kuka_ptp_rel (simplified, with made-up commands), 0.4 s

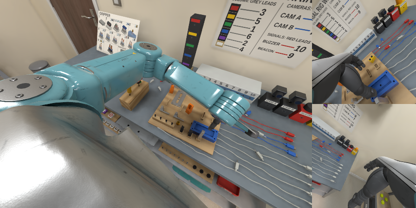R joints 109 93 -66 115 -88 91 -158, 369 -449 405, 0 0 -100, 100 0 0, 96, tips 15 -12 123, 21 106 124, 4 106 125. L joints 80 22 -92 114 39 -99 105, 449 64 135, 0 1 -100, -96 -27 0, 73, tips 15 -3 125, 21 -91 125, 4 -91 126. Torso joints 381. Base. Head 45 52. Camera 98 53 570, 43 43 -79, 71 -71 0

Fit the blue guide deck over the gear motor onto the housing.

L: PTP_REL {A1 -4.58, A2 -2.37, A3 -4.82, A4 -5.30, A5 -5.84, A6 4.69, A7 2.32}
L: GRIP(73.6)
